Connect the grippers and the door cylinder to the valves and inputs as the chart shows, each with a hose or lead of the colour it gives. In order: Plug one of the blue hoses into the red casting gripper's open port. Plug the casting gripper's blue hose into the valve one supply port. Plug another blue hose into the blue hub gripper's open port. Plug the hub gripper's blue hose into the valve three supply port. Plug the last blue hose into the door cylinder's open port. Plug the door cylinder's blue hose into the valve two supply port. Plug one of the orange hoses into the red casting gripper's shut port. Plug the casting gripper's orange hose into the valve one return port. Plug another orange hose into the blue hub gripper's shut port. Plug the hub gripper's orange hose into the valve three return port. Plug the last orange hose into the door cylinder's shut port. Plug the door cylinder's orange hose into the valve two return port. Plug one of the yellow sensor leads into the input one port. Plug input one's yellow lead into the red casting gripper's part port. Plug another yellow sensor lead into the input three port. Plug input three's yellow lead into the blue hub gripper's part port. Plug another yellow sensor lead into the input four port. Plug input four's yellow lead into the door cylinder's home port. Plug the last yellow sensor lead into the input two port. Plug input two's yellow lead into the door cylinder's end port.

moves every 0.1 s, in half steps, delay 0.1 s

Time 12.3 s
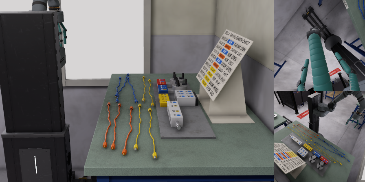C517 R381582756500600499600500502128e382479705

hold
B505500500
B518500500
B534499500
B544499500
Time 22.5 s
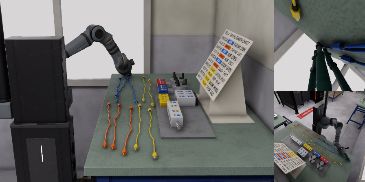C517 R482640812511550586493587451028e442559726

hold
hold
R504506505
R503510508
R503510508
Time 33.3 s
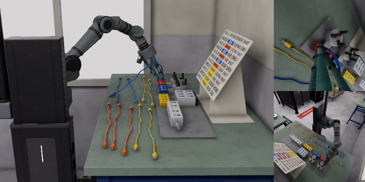C517 R534630754548588504588452501019e455547717

R500514500
R500504500
R500500500
R500496500
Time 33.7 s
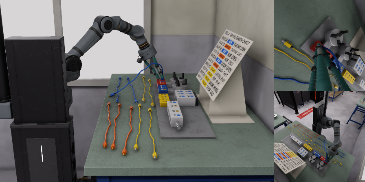C517 R534630754546589503589454501019e455547717

hold
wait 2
R500496500
hold
hold
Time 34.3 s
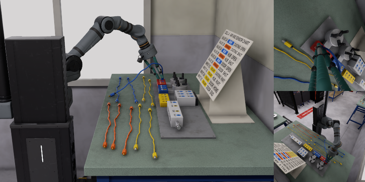C517 R534630754545589503589455500019e456547717

R500498500
R500500500500500500510
hold
hold
R500502500
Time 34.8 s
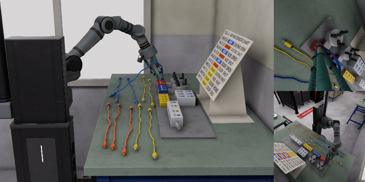C517 R534629754545589503589455500029e456547717

hold
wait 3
R477490499
R453478497
R428462490498498507500
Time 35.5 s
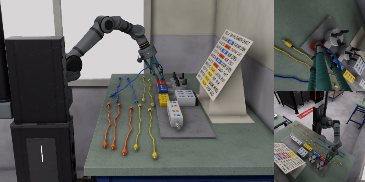C517 R531628754545589503589455501029e452543716

R416454480496496515500
R419454470495492526500
R426456463490490534523
R431462457491490539500
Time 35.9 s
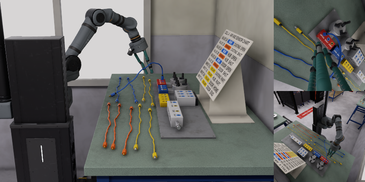C517 R514618749533594502594467506029e445535710

R433470450491488539500
R435476441491488539500
R437484437491490539500
R440490435491490539500
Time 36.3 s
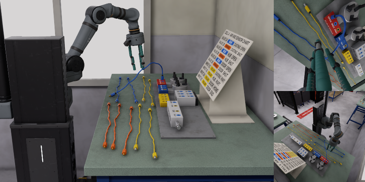C517 R499611737507600498599494515052e448532703

R441494434491488539500
R441498434491488539500
R443506433490490540500
R445518431490490540500
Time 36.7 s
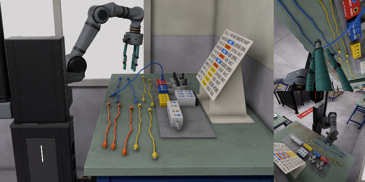C517 R487610723480598491595522523052e453532697

R447530435491488539500
R450542442491488539500
R455554449490490537500
R463562460491492529500
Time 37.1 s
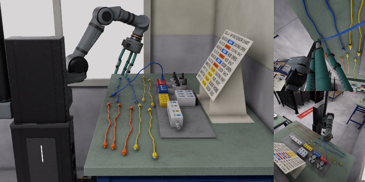C517 R475617709454587482583549528052e460536695

R471562467494494519500
R478550477497496510500
R485536486
R492520493502500499500
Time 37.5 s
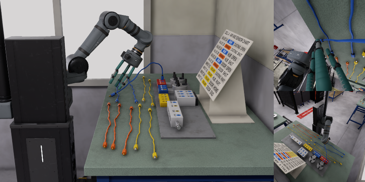C517 R469630703444580477574560530052e465540697

R499506498
hold
hold
hold
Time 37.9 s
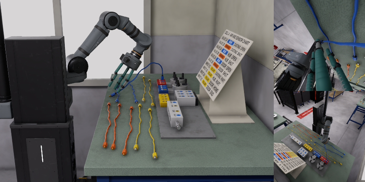C517 R468631702445580478575560530052e465539696

R498514501494494512476
R497530502489488523500
R496538505493492518500
R494534505
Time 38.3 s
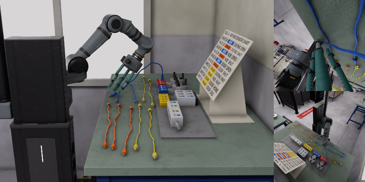C517 R468635703438573471566568531044e472548701

R490524503500500500500
R492516503
R497512502
hold
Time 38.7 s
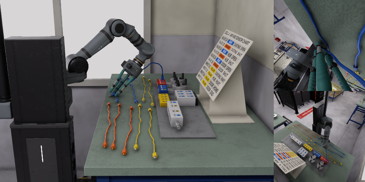C517 R467639703437572471566569530028e472549702

hold
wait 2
R500498500
R502486499502498499472
R502486499
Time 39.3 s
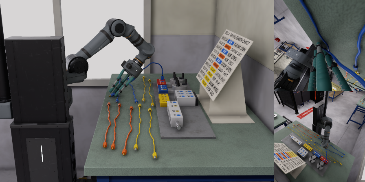C517 R467639703438572471566569531028e471548702

R502494499500500500500
R502502499
hold
hold
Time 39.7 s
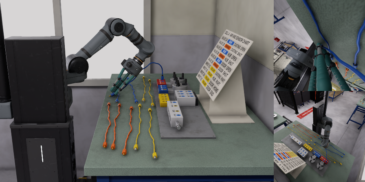C517 R467637703438573471566569531020e471548702

hold
hold
hold
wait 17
R503480500
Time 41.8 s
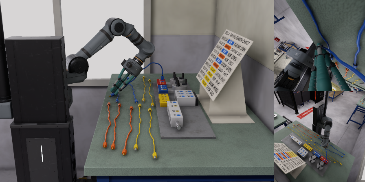C517 R467637703438573471566569531019e471548702

R509458498
R524440492502502493500
R543430484503504488500
R558434477505508479500
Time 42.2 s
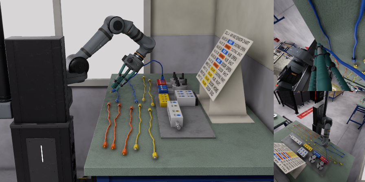C517 R471627702441576472569565531019e469542697

R570448473504510472500
R576462472506510468500
R580470471506510468500
R580476471508510467500
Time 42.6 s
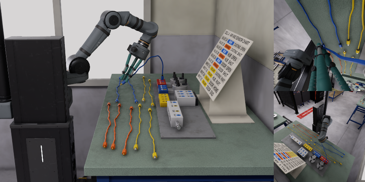C517 R485617697454586479581550529019e466537690

R580480471507510465500
R580482471507512465500
R580484471508512467500
R580486471508510467500
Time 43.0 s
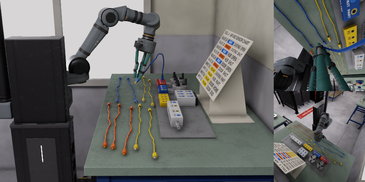C517 R505612690479597488594524523019e464533681

R580486474507510465500
R579488476508510464500
R581492478508510464500
R581496482507510465500
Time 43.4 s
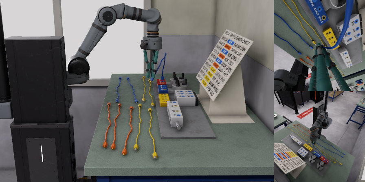C517 R522610684503600494599498515019e462531676

R582500487507510465500
R580506491508510464500
R581510492508510464500
R585516497508510467500
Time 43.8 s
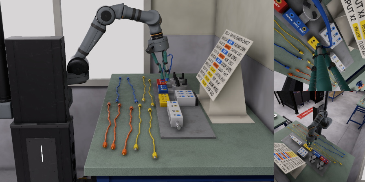C517 R540611680528596499596472507019e462531675

R587520500506510471500
R581522502503506480500
R568520502
R550520500
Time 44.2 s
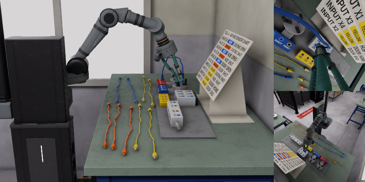C517 R558615680543590499590457500019e470537675

R536518501
R517510503
R505504504
hold
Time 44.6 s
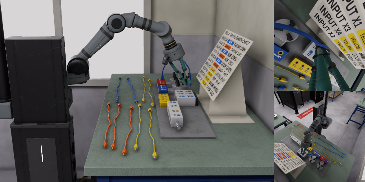C517 R565618680544590500590456500019e474540675

R498500501502500499500
hold
hold
hold
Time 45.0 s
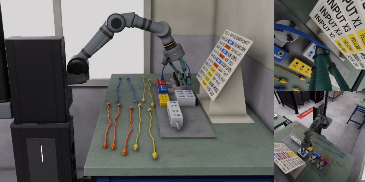C517 R565618680544590500590456500019e474540674

hold
hold
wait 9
R500508500500500497500
R499518498
